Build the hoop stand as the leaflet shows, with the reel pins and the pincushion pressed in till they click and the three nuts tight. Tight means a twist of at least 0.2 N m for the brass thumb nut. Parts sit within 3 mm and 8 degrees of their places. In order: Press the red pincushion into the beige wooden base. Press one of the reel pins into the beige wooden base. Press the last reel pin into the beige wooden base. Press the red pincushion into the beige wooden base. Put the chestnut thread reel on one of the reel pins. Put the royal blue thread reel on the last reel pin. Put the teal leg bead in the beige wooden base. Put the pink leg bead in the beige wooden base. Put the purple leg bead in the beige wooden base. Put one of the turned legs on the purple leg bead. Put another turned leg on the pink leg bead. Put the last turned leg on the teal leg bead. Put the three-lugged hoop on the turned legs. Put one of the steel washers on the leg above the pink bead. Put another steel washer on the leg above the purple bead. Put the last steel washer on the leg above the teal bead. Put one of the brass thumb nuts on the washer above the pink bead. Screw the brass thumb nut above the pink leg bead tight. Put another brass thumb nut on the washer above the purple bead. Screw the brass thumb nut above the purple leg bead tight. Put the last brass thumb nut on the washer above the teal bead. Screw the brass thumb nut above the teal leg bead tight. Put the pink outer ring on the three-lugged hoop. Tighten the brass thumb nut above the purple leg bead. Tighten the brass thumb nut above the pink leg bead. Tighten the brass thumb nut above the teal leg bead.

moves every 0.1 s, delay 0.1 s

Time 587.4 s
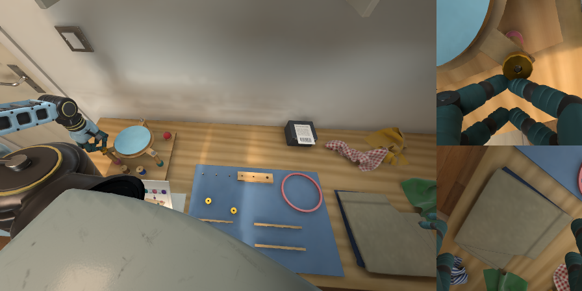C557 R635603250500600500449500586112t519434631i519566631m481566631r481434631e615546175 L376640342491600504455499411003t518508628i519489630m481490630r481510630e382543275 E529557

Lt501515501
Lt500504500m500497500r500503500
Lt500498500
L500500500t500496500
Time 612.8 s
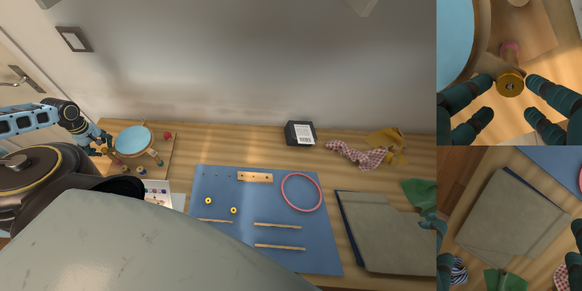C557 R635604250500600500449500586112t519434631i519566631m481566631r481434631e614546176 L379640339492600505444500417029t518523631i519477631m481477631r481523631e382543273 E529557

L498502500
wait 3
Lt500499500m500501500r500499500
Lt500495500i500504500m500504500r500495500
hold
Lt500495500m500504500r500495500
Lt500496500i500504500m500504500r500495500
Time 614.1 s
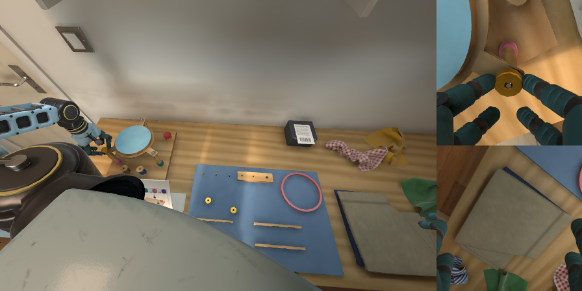C557 R635604250500600500449500586112t519434631i519566631m481566631r481434631e614546176 L379640340492600505444500417021t518518632i519481631m481484631r481515631e382543274 E529557

Lt500490496i500512496m500511496r500488495
Lt500483493i500522491m500521490r500478490
Lt500483492i500523489m500522489r500478489
Lt500487495i500518493m500512495r500488495
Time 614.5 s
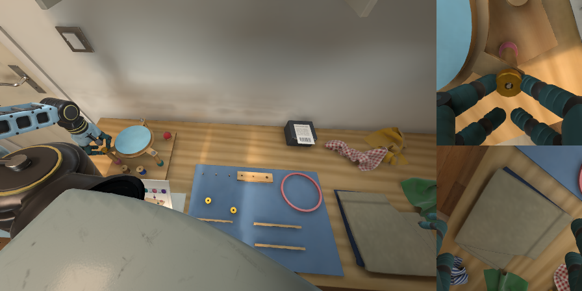C557 R635604250500600500449500586112t519434631i519566631m481566631r481434631e614546176 L379640339492600504444499417013t518514630i519484630m481493628r481506627e382543274 E529557

Lt500490497i500514495m500506498r500494498
Lt501492498i500512496m500504499r500497499
Lt500493498i500510497m500502499r500499499
Lt500496498i500507498m500499500r500502500
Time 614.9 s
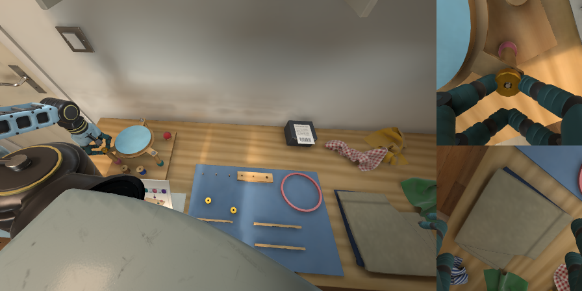C557 R635604250500600500449500586112t519434631i519566631m481566631r481434631e614546176 L379640339492600504444499417014t518514630i519484630m481494628r481504628e382543274 E529557

Lt500496498
L499502501500504500500t500496499i500505499m500497501r500502501
L500501501500511500500t500494499i500507498m500500501r500499500
L500501502500512500500t500490498i500512496m500506498r500494498
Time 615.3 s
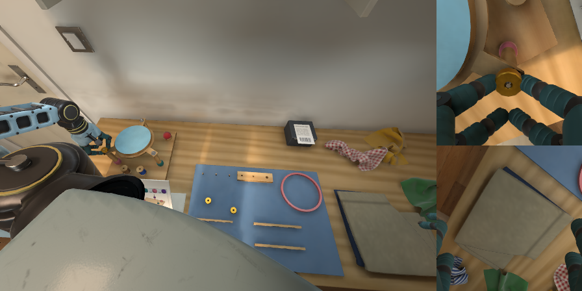C557 R635604250500600500449500586112t519434631i519566631m481566631r481434631e614546176 L379640340493600505442499419015t518515630i519483630m481492628r481507628e382543274 E529557

Li500513496m500507497r500493497
L500502501501503500500t500493498i500510497m500503498r500497499
Lt500495498i500507498m500499500r500501500
Lt500496499i500505499m500497501r500503501
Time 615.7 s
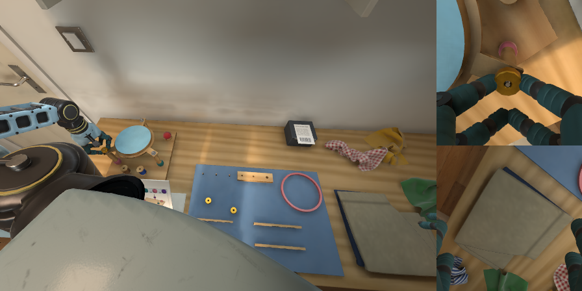C557 R635604250500600500449500586112t519434631i519566631m481566631r481434631e614546176 L379640340493600505435500424014t519514631i519483630m481493628r481505628e382543274 E529557

Lt500498500i500504500m500496502r500506502
L500502501500502501500t500497500i500503500m500496502r500504502e500503500
L500502501500508501500t500497500i500502500r500503502e500503499
L500502502500512500500m500497501r500502501
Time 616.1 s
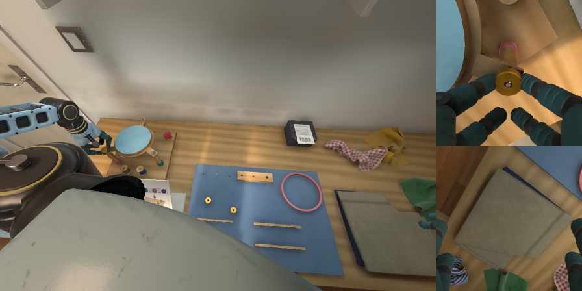C557 R635603250500600500449500586112t519434631i519566631m481566631r481434631e614546176 L379640340493600506433499425016t519515631i519483631m481490630r481510630e382543274 E529557

L500503501500510500500i500502500
L500503501
Lt500499499m500498500r500503500
Li500502499
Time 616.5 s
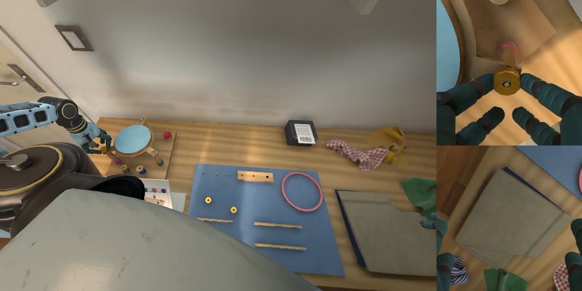C557 R635602250500600500449500586112t519434631i519566631m481566631r481434631e614546176 L380639340494600506426499433017t519515632i519482631m481487630r481511630e382543273 E529557

hold
L499503500501502501500i500504499m500501500
L500502501501508500500t499493498i500509498m500506498r500495498
L500502501500512500500t499490497i500514496m500511496r500490496
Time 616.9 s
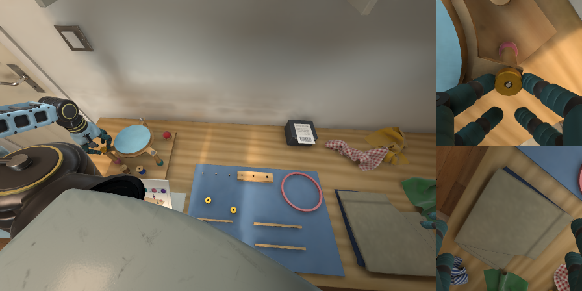C557 R635603250500600500449500586112t519434631i519566631m481566631r481434631e614546176 L380639341494600506425500434019t519517631i519482631m481487630r481513630e382543273 E529557

L500502501500510500500t500487496i500516495m500513495r500485495
Lt500490497i500513496m500507497r500491497
Lt500495498i500510497m500501500r500499500
Lt500496499i500507498m500498501r500501501
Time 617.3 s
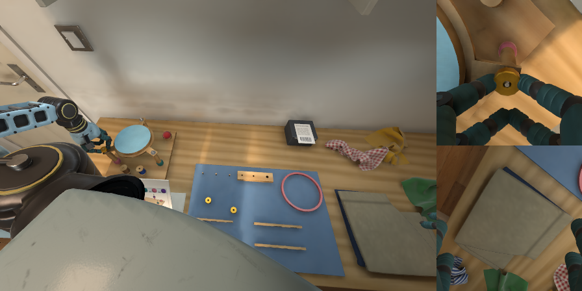C557 R635603250500600500449500586112t519434631i519566631m481566631r481434631e614546176 L380639341495600507418500442014t519513630i519483631m481494628r481505628e382543273 E529557

Lt500496499i500505498m500497501r500502501
Lt500497500i500504499m500496501r500503501
L500502501501505500500i500503499m500497501r500503501
L501502502501512501500t500498500m500497501r500503501
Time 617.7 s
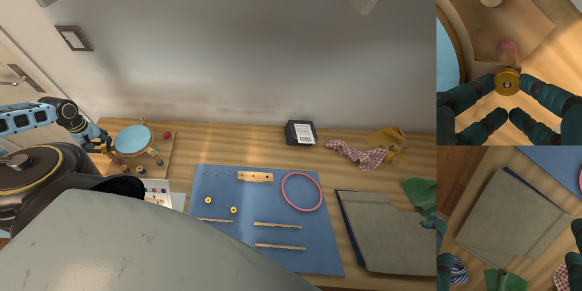C557 R635603250500600500449500586112t519434631i519566631m481566631r481434631e614546176 L380639341495600507418500443016t519514631i519482631m481491629r481508629e382543273 E529557

L501502502500512501500t500499500i500503500m500497501r500505501
L501502501t499498500r500502501
Lt499499500i500502500m500497501r500503501
hold
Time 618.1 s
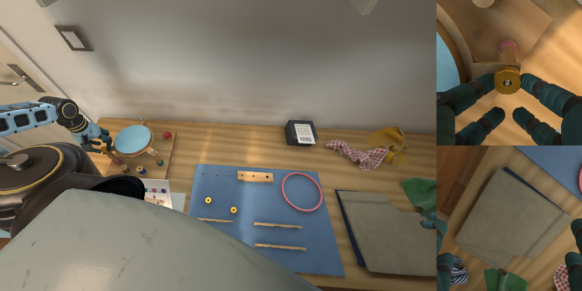C557 R635603250500600500449500586112t519434631i519566631m481566631r481434631e614546176 L380639342495600507412499453018t519516632i519482631m481488630r481511630e382543274 E529557

Lr500502500
hold
L500502500501504500500t500497499m500501500
L500502501501511500500t500496498i500505499m500502499r500499499
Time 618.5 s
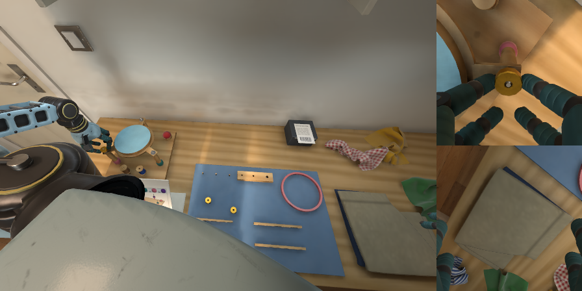C557 R635603250500600500449500586112t519434631i519566631m481566631r481434631e614546176 L380639341495600507412499453020t518517632i519481631m481486631r481513631e382542274 E529557

L501503501500514500500t500495498i500506498m500503499r500497499
L500502500500510500500t500494498i500507498m500504498r500496498
L500502500t500493498i500510497m500507498r500493498
Lt500490497i500512496m500509497r500490497
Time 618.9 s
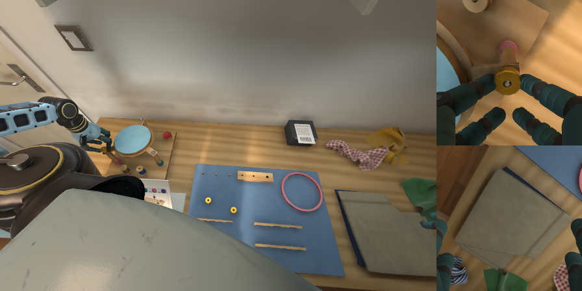C557 R635603250500600500449500586112t519434631i519566631m481566631r481434631e614546176 L381639342497600508406500465016t519515630i519483631m481490629r481510629e382542273 E529557

Lt500493498m500506498r500494498
Lt500495498i500510497m500501499r500499499
Lt500495499i500508498m500499500r500499500
Lt500498499i500506498m500497501r500503501
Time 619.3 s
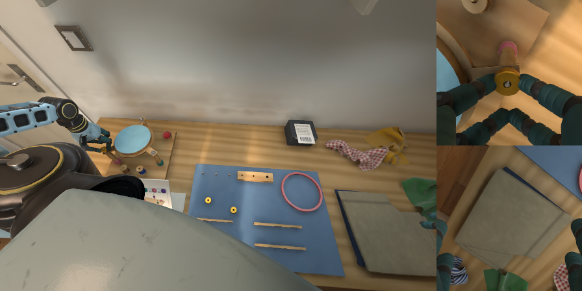C557 R635603250500600500449500586112t519434631i519566631m481566631r481434631e614546176 L381639342496600508406499465014t519514630i519483631m481494628r481506628e382542274 E529557

Lt499496500i500505499r500502501
Li500504499m500498501r500502501
Li500506498m500500501r500499500
Lt500496499i500505499m500499501r500501501
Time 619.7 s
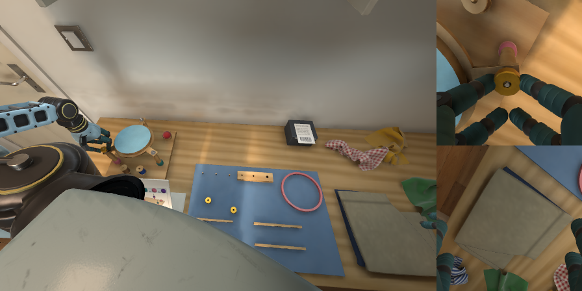C557 R635603250500600500449500586112t519434631i519566631m481566631r481434631e614546176 L381639342496600508406499465016t518514631i519482631m481491629r481508629e382542274 E529557

Lt500497499i500504499m500498501
Li500503500m500497501r500502501
L500502500501505500500t500494499i500508498m500503499r500497499
L502503500500511500500t500490497i500514496m500508496r500492496
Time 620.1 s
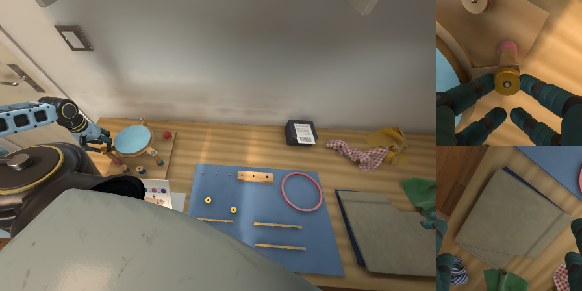C557 R635603250500600500449500586112t519434631i519566631m481566631r481434631e614546176 L381639342496600508406499466016t518514631i519482631m481489630r481509630e382542274 E529557

L502503500500512500500t500489496i500515494m500511495r500490495
Li500516494r500491496
L501503500r500493497
L501503500501501500500
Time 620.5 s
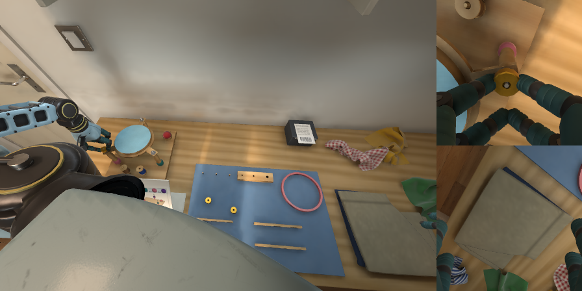C557 R635603250500600500449500586112t519434631i519566631m481566631r481434631e614546176 L382639342497600508403499477013t519512630i519483631m481494628r481504628e382542274 E529557

hold
hold
Lt500501501i500499500m500497503r500504503
Lm500499502r500502503
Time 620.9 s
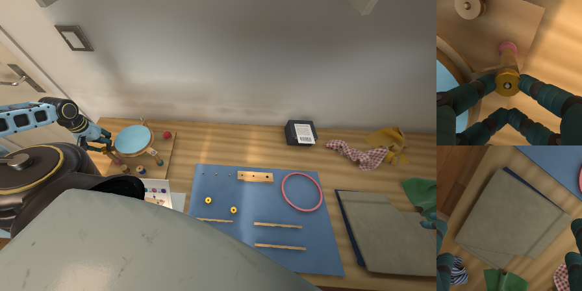C557 R635603250500600500449500586112t519434631i519566631m481566631r481434631e614546176 L382639342498600508403499477013t519513631i519484631m481494628r481504628e382542274 E529557

Lm500500502r500501502
Li500499500m500503501r500498501
Li500501500m500501500r500499500
L499502501t500493497i500507498m500506497r500494497
L500502501501502500500t500489496i500513496m500511494r500488494
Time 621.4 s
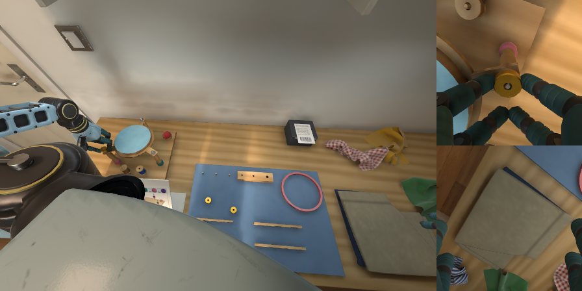C557 R635603250500600500449500586112t519434631i519566631m481566631r481434631e614546176 L382639342498600508403500477020t519516632i519480631m481492631r481507631e382542274 E529557

L501502501501508500500t500488496i500516495m500514493r500486493
L502502500500512500500m500512494
L502502500500510500500e500502499
Le500503499
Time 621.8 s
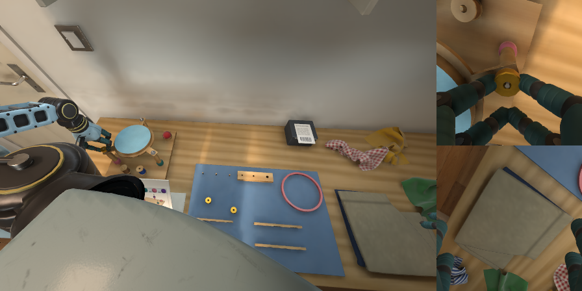C557 R635602250500600500449500586112t519434631i519566631m481566631r481434631e614546176 L382639342498600509401500487014t519513630i519483630m481495630r481504630e382542273 E529557

hold
hold
hold
Lt500493497i500510496m500507496r500493495
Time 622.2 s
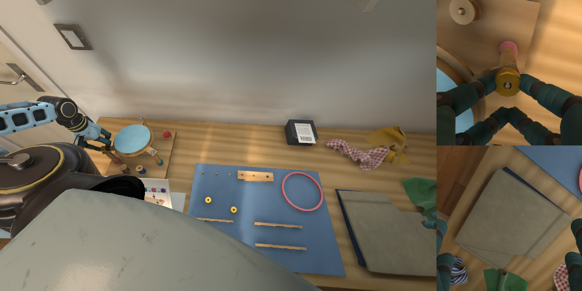C557 R635602250500600500449500586112t519434631i519566631m481566631r481434631e614546176 L382638342499600509401500490013t519513631i519484630m481495630r481504630e382542273 E529557

Lt500497499i500503499m500498499r500503499
Lt500501500i500498501m500493501r500508501
L499502500t500508500i500490501m500486501r500515501
Lt500512500i500487501m500484501r500517501
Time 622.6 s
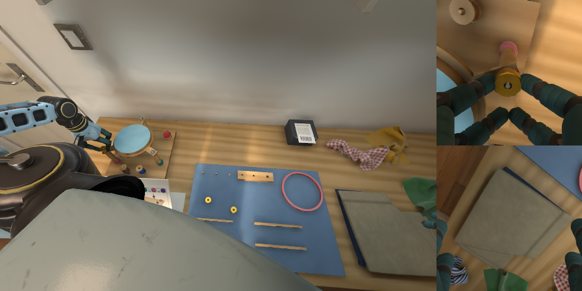C557 R635602250500600500449500586112t519434631i519566631m481566631r481434631e614546176 L382638342499600509401500490019t519517631i519481630m481491630r481509630e382542273 E529557

Lt500507500i500492500
Li500497501
Li500501500m500496500
Lt500499500i500503500
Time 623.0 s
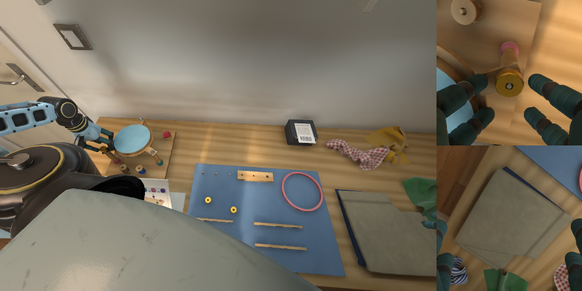C557 R635602250500600500449500586112t519434631i519566631m481566631r481434631e614546176 L382638342499600509401500490036t519525631i519473631m481477631r481524631e382542273 E529557

hold
Li500502501
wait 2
L498502499500491501500
L497502499500481501500
L495503498500470501500
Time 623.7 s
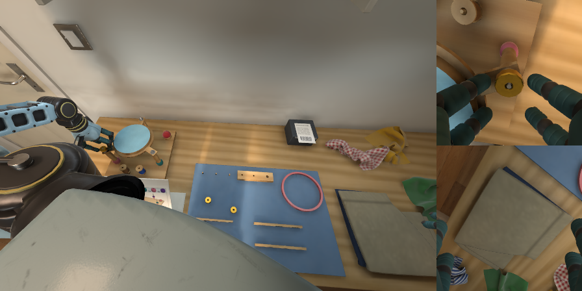C557 R635602250500600500449500586112t519434631i519566631m481566631r481434631e614546176 L382638342499600509401500487033t519524631i519475631m481475631r481524631e382542273 E529557

L493503498501461501500
L493503497501456501500e500501500
Re500496500 L493503497501455501500e500502499
L493502496500455500500
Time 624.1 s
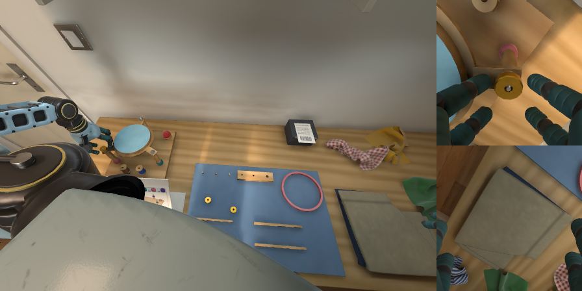C557 R635602250500600500449500586112t519434631i519566631m481566631r481434631e614546176 L380638341495600507416500446032t519524631i519476631m481475631r481524631e381541274 E529557

L493502495500454500500
L494502495500454501500
L495501494500454501500
L496501493500455501500e500502500
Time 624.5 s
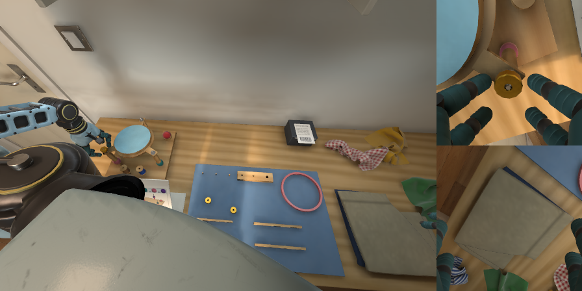C557 R635603250500600500449500586112t519434631i519566631m481566631r481434631e614546176 L379639338492600504458500409032t519524631i519476631m481475631r481524631e382542273 E529557

L499499492500455500500
L501499492500455500500
L502499492500454500500
L503500493500454500500
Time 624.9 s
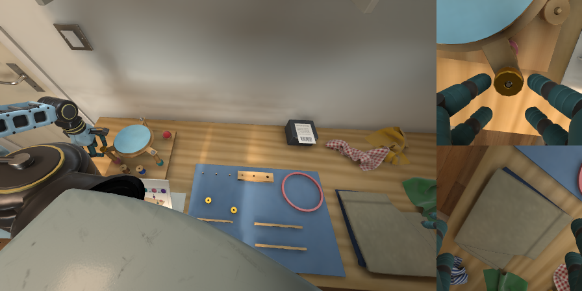C557 R635602250500600500449500586112t519434631i519566631m481566631r481434631e614546176 L379639335491600498514500401032t519524631i519475631m481475631r481524631e382542273 E529557

L504500493500455500500e500501500
L505500494500455500500e499503499
Re500498500 L506500495500455500500e499503499
L506500495500454500500e500502500
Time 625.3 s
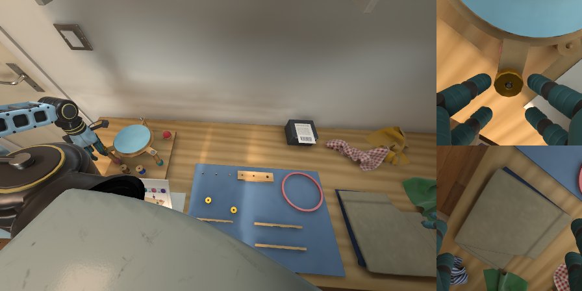C557 R635602250500600500449500586112t519434631i519566631m481566631r481434631e614546176 L381639333493600494565500424032t519524631i519476631m481475631r481524631e382542273 E529557

L506501496500455500500
L506499498500455500500
L507499499500456500500
L506500499500462500500
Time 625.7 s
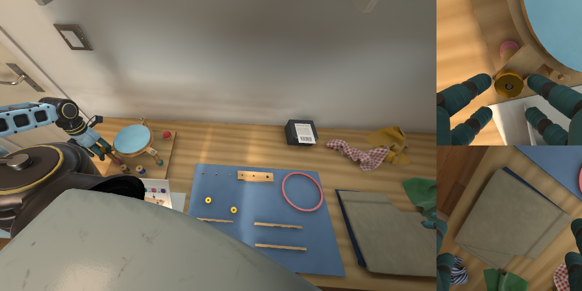C557 R635602250500600500449500586112t519434631i519566631m481566631r481434631e614546176 L383639332498600491596500471032t519524631i519476631m481475631r481524631e382542273 E529557

L505500498500470500500
L502501499500482500500
hold
L499501502
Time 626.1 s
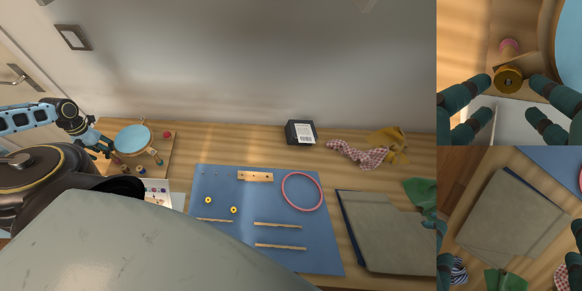C557 R635602250500600500449500586112t519434631i519566631m481566631r481434631e614546176 L385639332501600490599500511034t518526631i519476631m481475631r481524631e382542274 E529557

hold
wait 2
L498501504
L497501506t501500500i500501500
L497501506t501496499i500506498m500505499r500495499
